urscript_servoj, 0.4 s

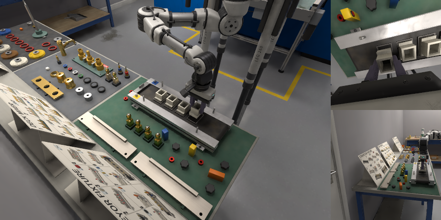R joints 54 93 -94 133 90 -85 80, 585 77 116, 0 1 -100, -2 -100 -1, 37. Torso joints 676. Base. Camera 1120 324 715, -54 -42 -73, -61 79 0
servoj([0.9384, 1.6159, -1.6343, 2.3155, 1.5622, -1.4886, 1.3936])
rq_move(169)
set_torso([0.676])
set_base([0.000, 0.000, 0.0000])

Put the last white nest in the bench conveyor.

servoj([0.9385, 1.6001, -1.6667, 2.3139, 1.5277, -1.4776, 1.3935])
rq_move(255)
set_base([0.000, 0.000, 0.0001])
